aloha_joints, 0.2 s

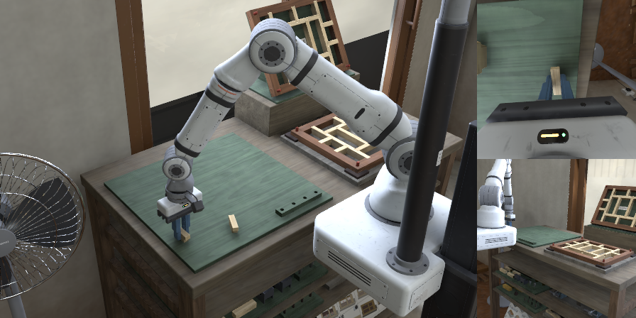R joints -47 47 102 -4 29 49, 478 395 29, 1 0 -100, -3 100 0, 15. Torso joints 588. Camera -490 996 996, 65 -53 -54, -63 -78 1
[-0.819, 0.819, 1.781, -0.074, 0.508, 0.851, 0.14, 0.588]

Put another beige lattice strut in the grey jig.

[-0.820, 0.791, 1.790, -0.071, 0.526, 0.849, 0.00, 0.588]
